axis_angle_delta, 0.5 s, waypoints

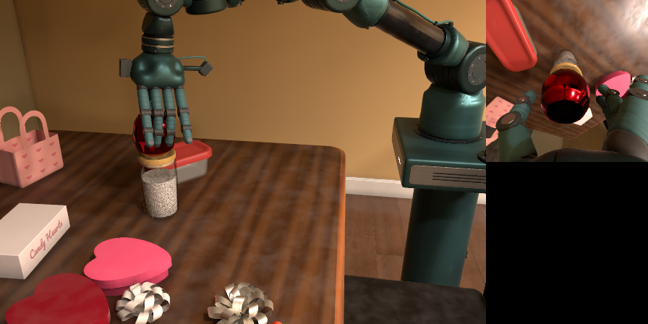R 665 467 190, 10 8 -99, -58 81 0, 105, tips 0 -64 144, 35 102 130, 12 60 147, -12 60 147, -35 97 134. Camera 316 1294 508, 19 -89 -41, -98 -20 -2

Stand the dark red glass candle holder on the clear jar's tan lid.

position: -5.3 -3.9 7.4; gripper: 10.5; thumb: 0.0 0.1 0.0; index: 0.0 0.1 -0.1; middle: 0.0 0.0 0.0; ring: 0.0 0.0 0.0; little: 0.0 0.5 -0.5
